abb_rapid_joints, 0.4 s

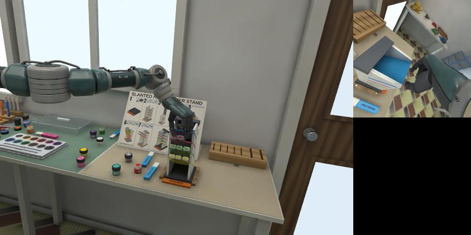R joints 89 91 -87 54 56 -71 59, 327 -826 222, -3 -1 -100, -2 -100 1, 19, tips 15 23 124, 16 71 126, 6 44 74, -10 41 66, -22 39 60. Torso joints 711. Base. Camera -439 -967 542, 93 19 -32, 23 -97 8
MoveAbsJ [88.9,91.0,-87.2,54.4,56.2,-71.3,59.0], vmax, fine, tool0;
g_MoveTo 19.4;
Set_thumb [15.1,22.7,124.4];
Set_index [15.6,70.5,125.6];
Set_middle [6.3,43.7,73.8];
Set_ring [-10.0,40.6,66.2];
Set_little [-21.6,38.8,59.5];
Set_torso [711.1];
Set_base [0.0,0.0,0.0];

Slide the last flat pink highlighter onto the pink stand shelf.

MoveAbsJ [90.1,98.6,-84.3,64.0,56.7,-73.0,53.1], vmax, fine, tool0;
g_MoveTo 18.2;
Set_thumb [15.1,23.7,124.4];
Set_index [14.6,69.5,125.6];
Set_middle [6.3,43.8,74.5];
Set_ring [-10.1,40.7,66.3];
Set_little [-21.4,38.7,59.6];
